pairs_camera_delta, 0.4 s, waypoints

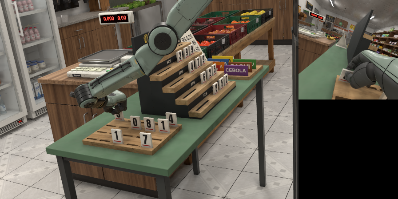R -141 59 1615, 11 68 73, 61 -63 49, 0, tips 25 65 141, 28 88 150, 7 40 110, -13 46 71. Base. Camera 1391, -13 -94 -32

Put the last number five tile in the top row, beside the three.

position x=+0 y=+0 z=+0 thumb thumb_x=-5 thumb_y=-2 thumb_z=+1 index index_x=+0 index_y=-2 index_z=+0 middle middle_x=+0 middle_y=+1 middle_z=+0 ring ring_x=+0 ring_y=+0 ring_z=+1 | base forward=+0 left=+0 turn_left=+0.0
